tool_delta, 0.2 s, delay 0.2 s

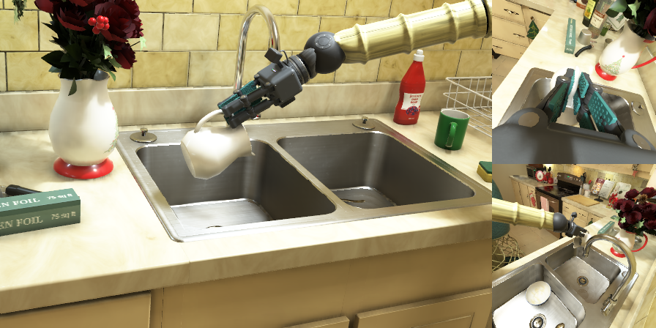R 17 443 1274, -78 54 -32, -37 0 93, 11. Camera 1549, 4 40 92, 99 -10 0

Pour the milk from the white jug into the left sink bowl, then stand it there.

R501498465506531498489
